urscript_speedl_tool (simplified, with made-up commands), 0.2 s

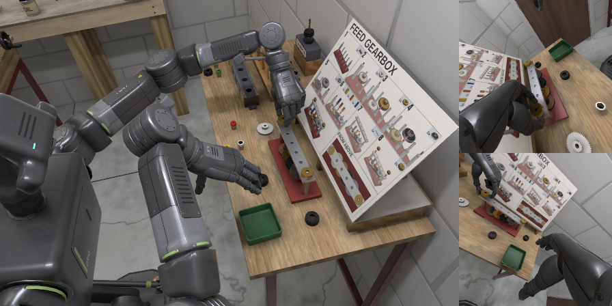R -64 571 423, 0 100 0, 99 0 14, 96, tips 15 -12 123, 21 106 124, 4 106 125, -13 107 122, -28 104 102. L 84 669 717, 0 100 0, -32 0 95, 19, tips 15 -23 124, 15 -71 125, 7 -43 74, -10 -40 66, -22 -39 60. Base. Camera 782, -8 74 66, 99 10 0

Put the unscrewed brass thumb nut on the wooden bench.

right: speedl(in_tool([0.000, 0.000, 0.000, 0.00, 0.00, 0.00]), a=5)
right: rq_move(0)
right: set_thumb([0.000, 0.000, 0.000])
right: set_index([0.000, 0.000, 0.000])
right: set_middle([0.000, 0.000, 0.000])
right: set_ring([0.000, 0.000, 0.000])
right: set_little([0.000, 0.000, 0.000])
left: speedl(in_tool([-0.006, -0.001, 0.003, 0.01, 0.01, -0.28]), a=5)
left: rq_move(219)
left: set_thumb([0.000, -0.007, 0.000])
left: set_index([0.000, 0.007, 0.000])
left: set_middle([0.000, 0.000, 0.000])
left: set_ring([0.000, 0.000, 0.000])
left: set_little([0.000, 0.000, 0.000])
set_base([0.000, 0.000, 0.00])
